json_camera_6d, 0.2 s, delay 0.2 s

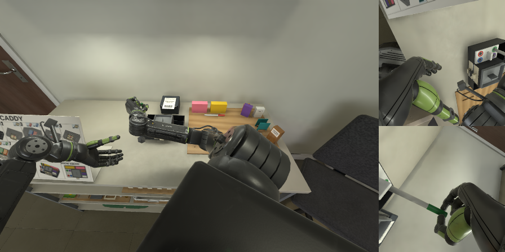R -242 -117 702, 29 -54 79, -96 -22 20, 2, tips 17 34 106, 18 57 108, 6 45 62, -10 43 56, -22 42 51. L -281 79 530, 84 -18 50, 30 -62 -73, 96, tips 15 12 123, 21 -106 124, 4 -106 125, -13 -107 122, -28 -104 102. Base. Head -58 47. Camera 621, 0 -68 -73
{"right": {"position": [-0.242, -0.117, 0.702], "rotation": [-0.066, 0.810, 0.583, -0.956, -0.218, 0.196], "gripper": 0.002, "thumb": [0.017, 0.034, 0.106], "index": [0.018, 0.057, 0.108], "middle": [0.006, 0.045, 0.062], "ring": [-0.010, 0.043, 0.056], "little": [-0.022, 0.042, 0.051]}, "left": {"position": [-0.281, 0.079, 0.530], "rotation": [-0.444, -0.766, 0.465, 0.299, -0.616, -0.729], "gripper": 0.096, "thumb": [0.015, 0.012, 0.123], "index": [0.021, -0.106, 0.124], "middle": [0.004, -0.106, 0.125], "ring": [-0.013, -0.107, 0.122], "little": [-0.028, -0.104, 0.102]}, "base": [0.000, 0.000, 0.000], "head": [-1.012, 0.821]}

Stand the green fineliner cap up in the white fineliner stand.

{"right": {"position": [-0.243, -0.113, 0.705], "rotation": [-0.065, 0.810, 0.583, -0.956, -0.218, 0.196], "gripper": 0.000, "thumb": [0.017, 0.039, 0.105], "index": [0.020, 0.050, 0.104], "middle": [0.006, 0.045, 0.063], "ring": [-0.010, 0.043, 0.055], "little": [-0.022, 0.042, 0.051]}, "left": {"position": [-0.281, 0.079, 0.530], "rotation": [-0.444, -0.766, 0.466, 0.298, -0.616, -0.729], "gripper": 0.096, "thumb": [0.015, 0.012, 0.123], "index": [0.021, -0.106, 0.124], "middle": [0.004, -0.106, 0.125], "ring": [-0.013, -0.107, 0.122], "little": [-0.028, -0.104, 0.102]}, "base": [0.000, 0.000, 0.000], "head": [-1.012, 0.821]}
